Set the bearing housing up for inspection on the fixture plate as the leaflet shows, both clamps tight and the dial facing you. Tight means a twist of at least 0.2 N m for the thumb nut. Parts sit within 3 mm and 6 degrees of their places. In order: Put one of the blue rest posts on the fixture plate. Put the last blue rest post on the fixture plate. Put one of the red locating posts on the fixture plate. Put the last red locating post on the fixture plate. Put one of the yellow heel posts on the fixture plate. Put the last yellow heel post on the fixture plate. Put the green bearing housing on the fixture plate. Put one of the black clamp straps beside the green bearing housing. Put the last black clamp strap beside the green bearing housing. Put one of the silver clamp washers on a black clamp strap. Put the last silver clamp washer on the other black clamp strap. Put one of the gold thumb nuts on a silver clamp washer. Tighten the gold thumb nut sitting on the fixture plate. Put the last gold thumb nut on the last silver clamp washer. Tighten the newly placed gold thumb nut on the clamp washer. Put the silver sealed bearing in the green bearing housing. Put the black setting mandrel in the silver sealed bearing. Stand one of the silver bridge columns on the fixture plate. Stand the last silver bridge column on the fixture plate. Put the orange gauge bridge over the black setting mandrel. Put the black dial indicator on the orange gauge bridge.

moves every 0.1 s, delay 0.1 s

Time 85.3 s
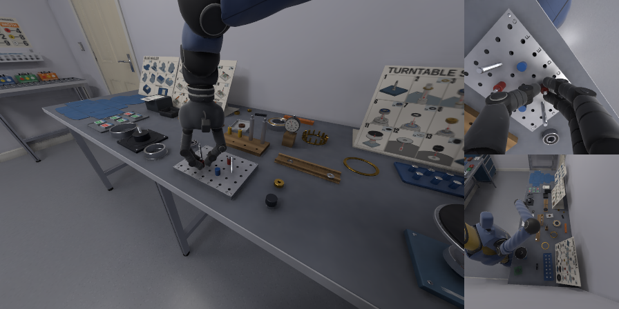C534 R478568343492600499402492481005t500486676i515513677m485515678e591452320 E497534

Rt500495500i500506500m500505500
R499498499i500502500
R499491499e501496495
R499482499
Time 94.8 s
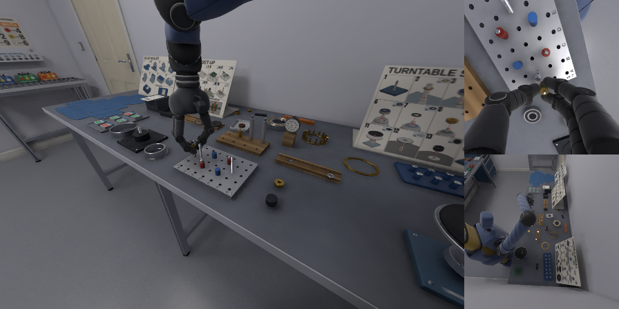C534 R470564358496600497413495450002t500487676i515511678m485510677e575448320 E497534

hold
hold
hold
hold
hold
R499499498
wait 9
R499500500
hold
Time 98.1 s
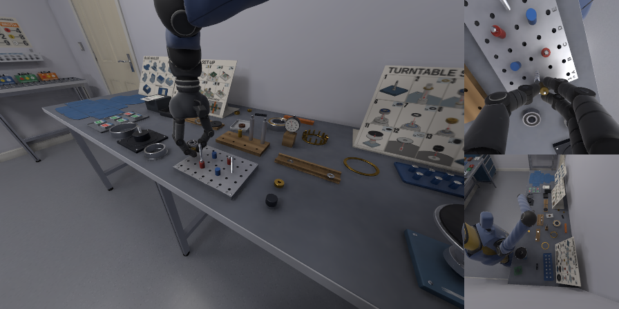C534 R469566358496600497413495450001t500487676i515511678m485510677e575449322 E497534

hold
R499500499
hold
Rt500504499i500496499m500497499
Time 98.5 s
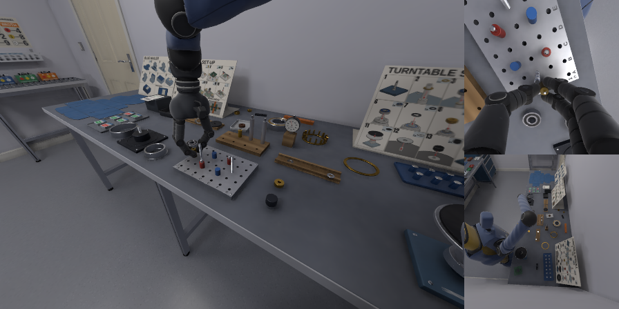C534 R469567358496600497413495450001t500487676i515511678m485510677e575449322 E497534

hold
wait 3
Rt500503499i500497499
hold
hold
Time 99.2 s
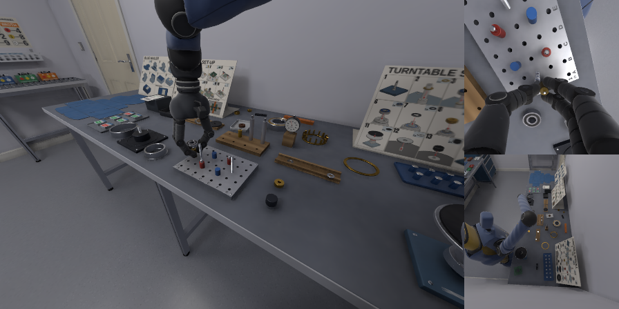C534 R469567358496600497413495450002t500486676i515511678m485510677e575449322 E497534

R499500499m500499500
Rt500499499i500502499m500503500
Rt500493500i500508500m500509500
Rt500491500i500510500m500511500
Rt500492501i500509501m500511501
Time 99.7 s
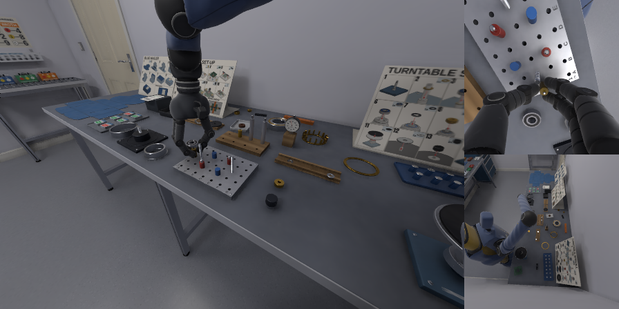C534 R469567358496600497413495450010t500483676i515516678m485515677e575449322 E497534

Rm500505501
Ri500502500
hold
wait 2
R500490499e502496496
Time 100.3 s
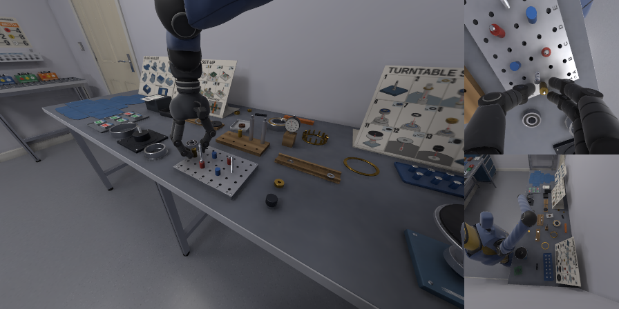C534 R469567358496600497413495450023t500477676i515522678m485522678e575449323 E497534

R500481499
R500473500
R501471502499500500500e502490486
R507471507
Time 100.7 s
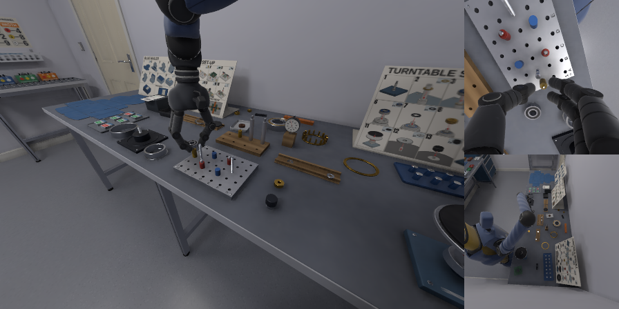C534 R470559358496600497413495450023t500477676i515522678m485522678e576447319 E497534

R513476512500502500500
R519485517501504499500
R522494521501506499500
R522499522501508499500
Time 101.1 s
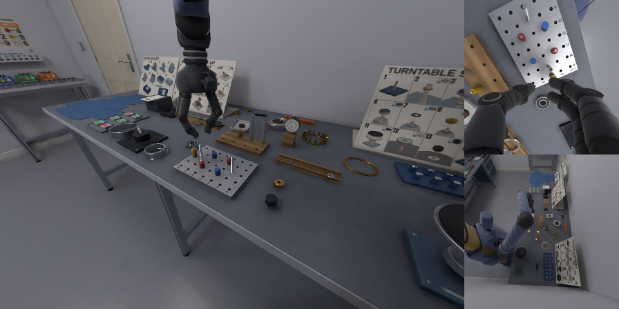C534 R476551364496600497412495454023t500477676i515522678m485522678e579444314 E497534

R522501522501509498500e506502501
R522501522501509498500
R522500522501510498500
R524499523501510498500e505502501
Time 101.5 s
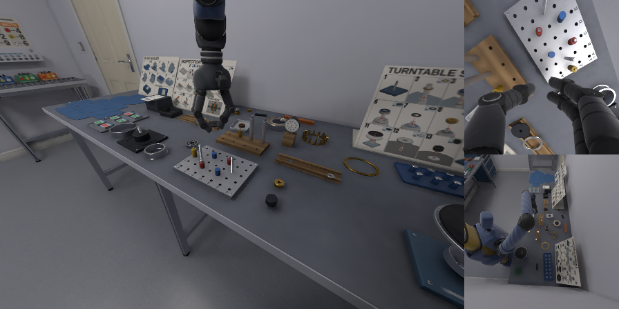C534 R485552372497600498407496464023t500477676i515522678m485522678e583445314 E497534

R523499522501509498500
R523498522501508498500
R524499521501507498500
R526499520e507502500
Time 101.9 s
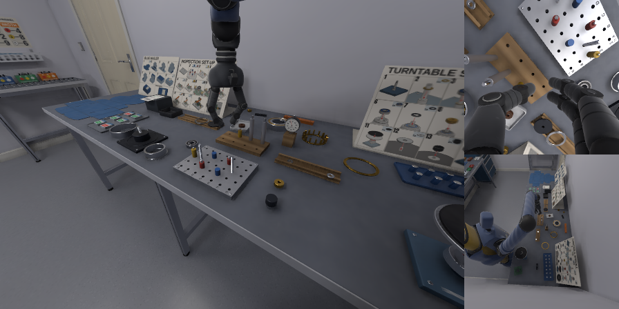C534 R497552383499600498402498478023t500477676i515522678m485522678e585446315 E497534

R526501518501502499500
R523509515
R518517511e518519518
R510523505
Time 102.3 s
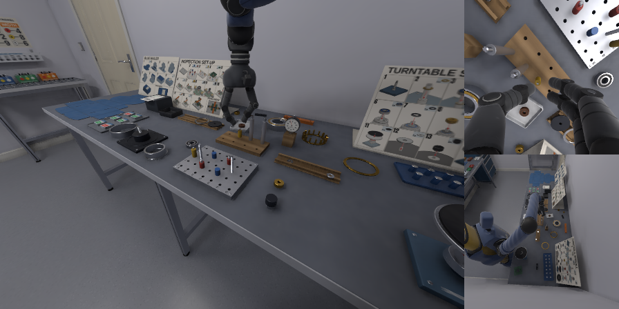C534 R507554391499600499402499481023t500477676i515522678m485522678e589447315 E497534

R503524501
R498520498
R498515498
R500511499
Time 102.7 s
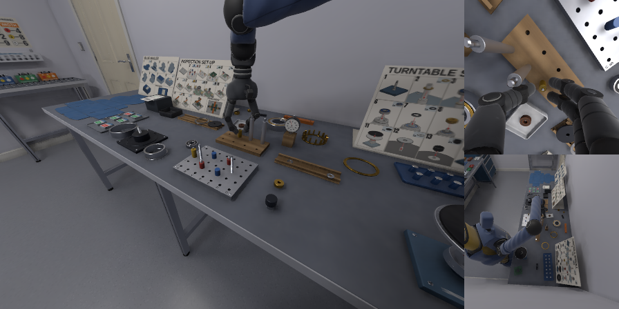C534 R509564391500600499402500481023t500477676i515522678m485522678e594454322 E497534

R500508499
hold
hold
hold
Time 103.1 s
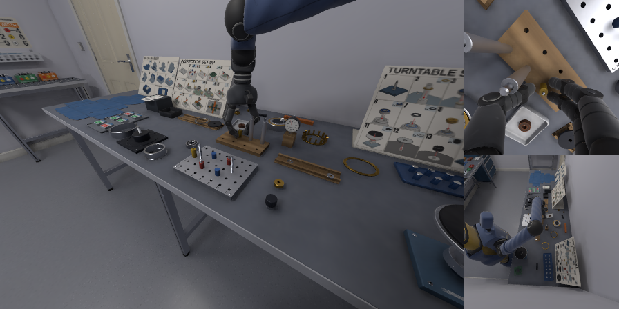C534 R509567391500600499402500481023t500477676i515522678m485522678e595456324 E497534

R499499499
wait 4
R499498500
Rt500504500i500496500m500495500
Rt500505500i500495500
Rt500505500i500495500m500494500
Rt500505500i500495500m500494500
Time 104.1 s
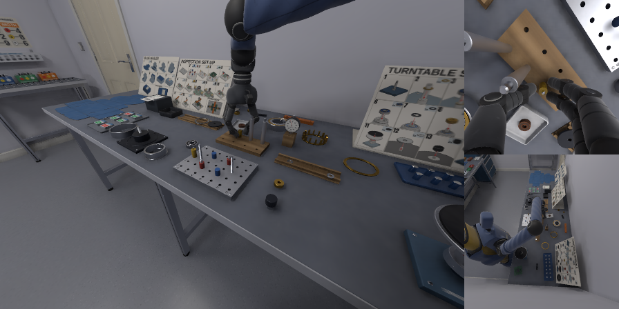C534 R509567392500600499402500481017t500480677i515520678m485519678e595456324 E497534

Rt500505500i500495500m500494500
Rt500505500i500495500m500494500
Rt500505500i500495500m500494500
Rt500499500i500495500m500499499
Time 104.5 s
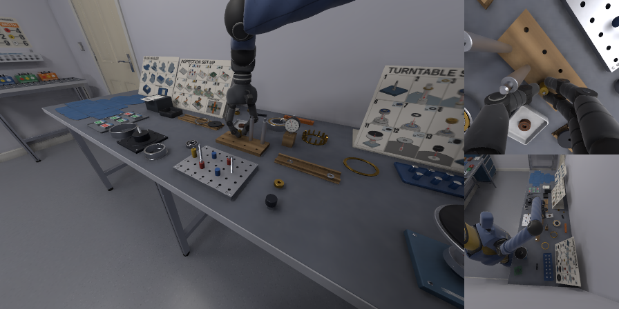C534 R509567392500600499402500481006t500485677i515514678m485513679e595456324 E497534

Rt500502499i500499499m500497499
Rt500505498i500498499m500496498
Rt500508497i500497498m500495498
Rt500506498i500497499
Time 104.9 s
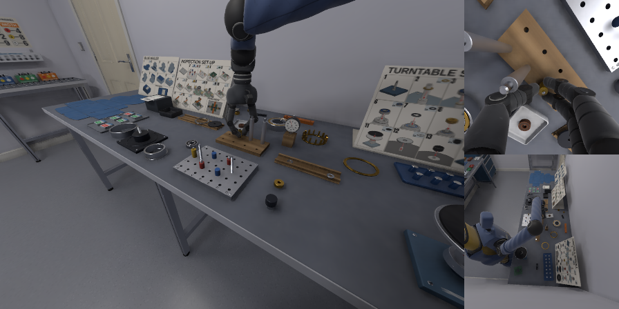C534 R509567392500600499402500481004t500485677i515512678m485511678e595456324 E497534

hold
R499498499i500496498
R499494499
R499488499
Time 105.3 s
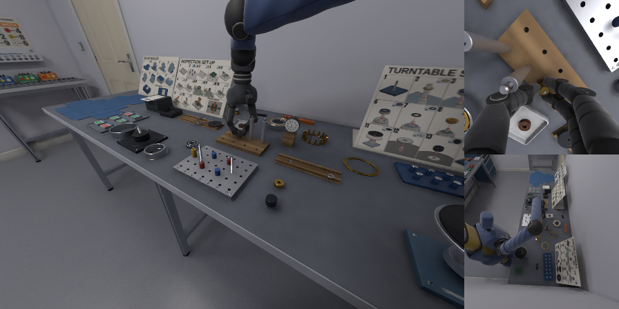C534 R509567392500600499402500481002t500487676i515512678m485510678e595456324 E497534

R499480499
R499474498e496490490
R498470499
R497468498
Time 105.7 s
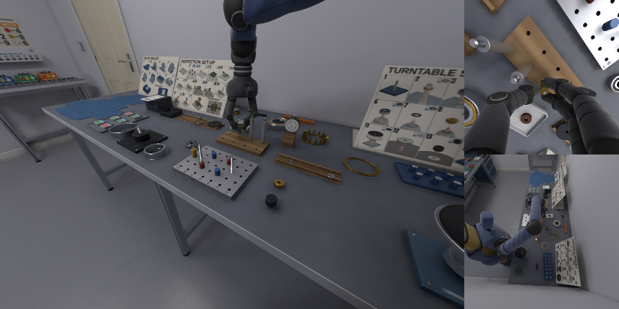C534 R509560391500600499402499481002t500487676i515512678m485510678e594453320 E497534

R495469492
R492472484e495487485
R489481477500497500500
R486490473500493500500
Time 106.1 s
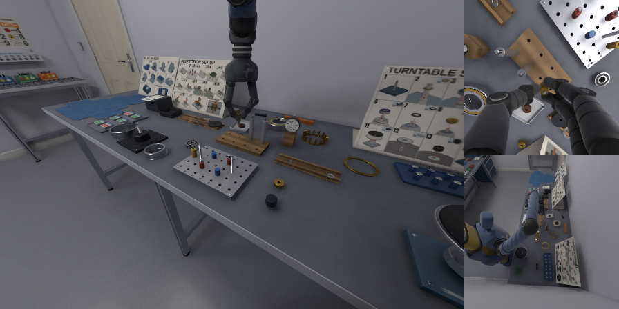C534 R508549390499600499402499481002t500487676i515512678m485510678e592448314 E497534

R488497474500489500500
R491499475500485500500
R494499476499483500500e505496491
R496499477499483501500
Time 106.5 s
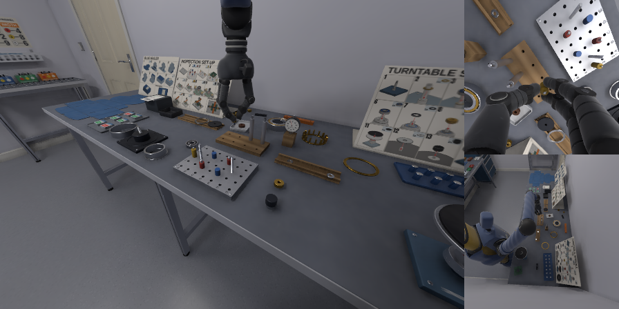C534 R503546378500600500406500466002t500487676i515512678m485510678e593445310 E497534

R498499479499484501500
R500499480499484500500t500505498
R501499481499484500500m500497499e507496491
R501499480499483500500
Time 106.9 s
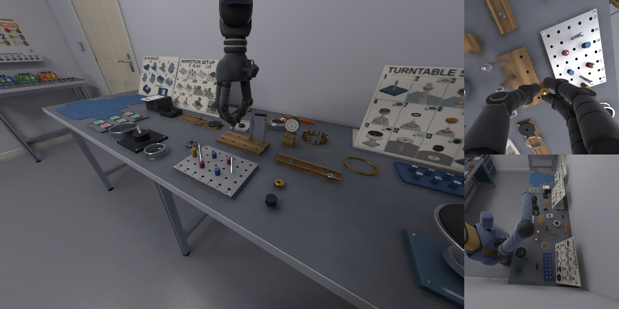C534 R502546370499600499415499447002t500487676i515512678m485510678e595443306 E497534

R501499481499483501500
R500500481499484501500
R500500482500484500500e510503499
R501499481500483500500e512507504
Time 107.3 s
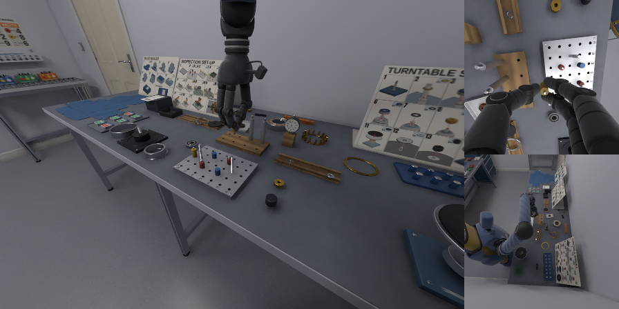C534 R502546362499600498433497426002t500487676i515512678m485510678e598442303 E497534

R502499481499483500500
R502499480499484500500
R501498479499484500500
R502499478499484500500
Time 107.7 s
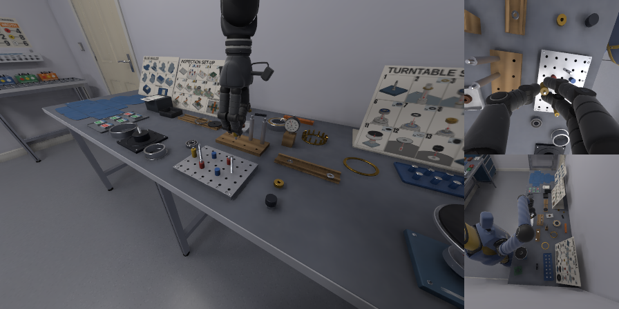C534 R503546354499600497453497412002t500487676i515512678m485510678e602443302 E497534

R502499477499483500500
R502500476499484500500
R501501472499486500500e508498490
R501504470499489500500
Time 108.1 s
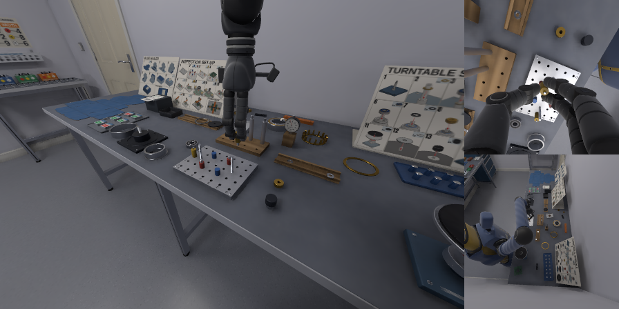C534 R504546345500600497475497403002t500487676i515512678m485510678e606442298 E497534

R501512474500493500500
R502521481t500506498i500495498
R501525489499500500500t500505498
R500524495i500496498e502509513
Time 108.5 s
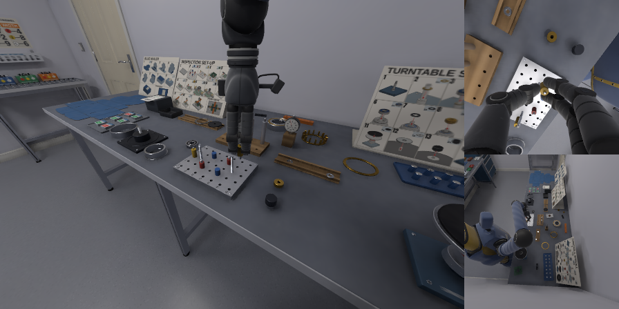C534 R505552334500600497486497401002t500487676i515512678m485510678e609443297 E497534

R499521498i500497499m500496499
R499517499i500496499
R500512500
R500507500
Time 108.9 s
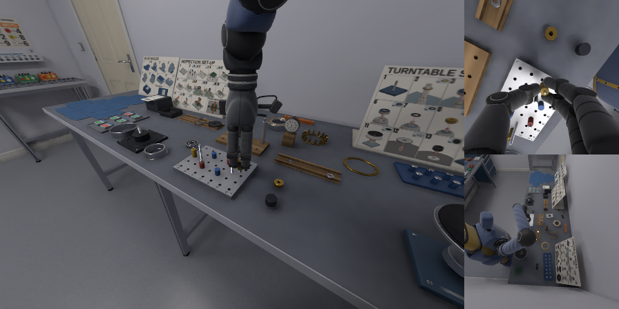C534 R505561333500600496486496401002t500487676i515513678m485510678e609446302 E497534

R499502499
hold
hold
R499499500
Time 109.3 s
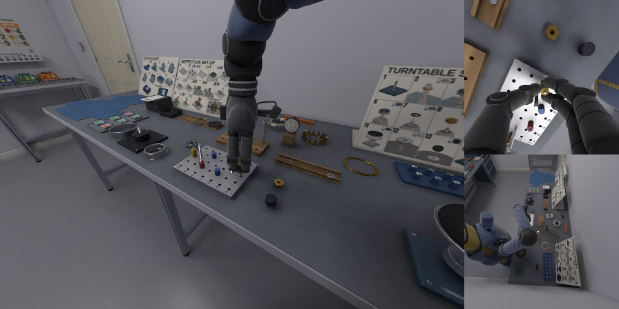C534 R505563333500600496486496401002t500487676i515512678m485510678e609447304 E497534

hold
hold
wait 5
R500500499499500500500
R501500499497500501500
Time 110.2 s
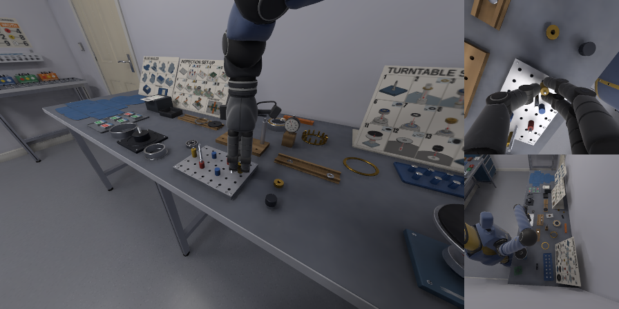C534 R505563334500600496486496401001t500487676i515512678m485510678e609447304 E497534

R501500499
hold
hold
hold
